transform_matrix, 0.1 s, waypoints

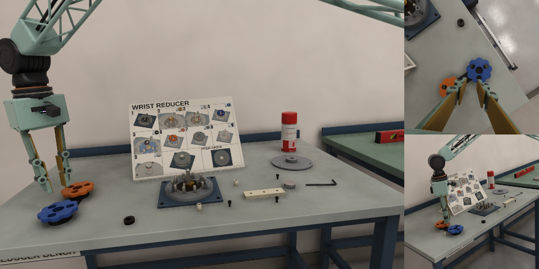R 923 -452 95, -2 0 -100, 68 73 -1, 34. Base. Camera 548 222 367, -7 -97 -25, -99 9 -6
matrix: -0.730 0.683 -0.022 0.923 0.683 0.730 0.005 -0.452 0.019 -0.011 -1.000 0.095; gripper: 0.034
base: 0.000 0.000 0.000

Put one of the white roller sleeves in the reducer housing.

matrix: -0.861 0.509 0.001 0.977 0.509 0.861 0.000 -0.449 -0.001 0.001 -1.000 0.072
